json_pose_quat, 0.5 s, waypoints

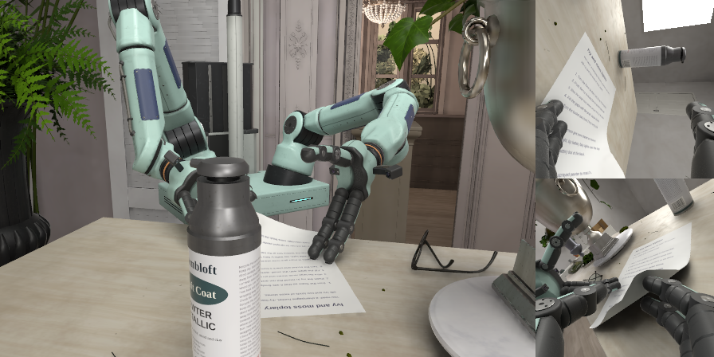R 623 -333 70, 94 26 -23, 3 -72 -69, 44, tips 0 -34 177, 15 32 178, -15 32 178. L 772 -256 101, 36 -89 -27, 10 -25 96, 152, tips 0 92 176, 15 -91 178, -15 -91 178. Camera 1300 -670 294, -84 50 -22, 51 86 0
{"right": {"position": [0.623, -0.333, 0.070], "rotation": [0.313, -0.759, 0.200, -0.535], "gripper": 0.044, "thumb": [0.000, -0.034, 0.177], "index": [0.015, 0.032, 0.178], "middle": [-0.015, 0.032, 0.178]}, "left": {"position": [0.772, -0.256, 0.101], "rotation": [0.592, 0.783, 0.150, 0.116], "gripper": 0.152, "thumb": [0.000, 0.092, 0.176], "index": [0.015, -0.091, 0.178], "middle": [-0.015, -0.091, 0.178]}}

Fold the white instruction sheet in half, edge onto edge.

{"right": {"position": [0.625, -0.335, 0.067], "rotation": [0.311, -0.760, 0.207, -0.531], "gripper": 0.062, "thumb": [0.000, -0.043, 0.177], "index": [0.015, 0.041, 0.178], "middle": [-0.015, 0.041, 0.178]}, "left": {"position": [0.782, -0.266, 0.099], "rotation": [0.591, 0.781, 0.158, 0.125], "thumb": [0.000, 0.092, 0.177], "index": [0.015, -0.093, 0.178], "middle": [-0.015, -0.095, 0.176]}}
